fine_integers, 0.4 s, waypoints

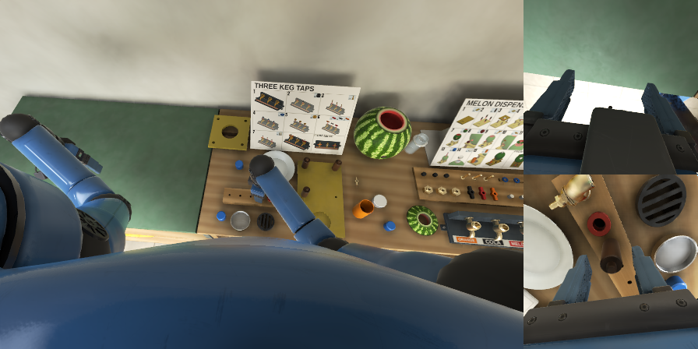R 395 35 90, -1 0 -100, -97 24 1, 56. L 375 637 238, 0 0 -100, 0 -100 0, 94. Base. Camera 90 6 954, 40 4 -91, 9 -100 0
39524,3481,9006,19261,-24716,-65,5565,37516,63671,23766,-31416,-1,6,9400,0,0,0

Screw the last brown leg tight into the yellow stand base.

39486,3536,6170,19287,-24751,-63,5565,37509,63674,23759,-31416,-1,3,9400,1,6,-1
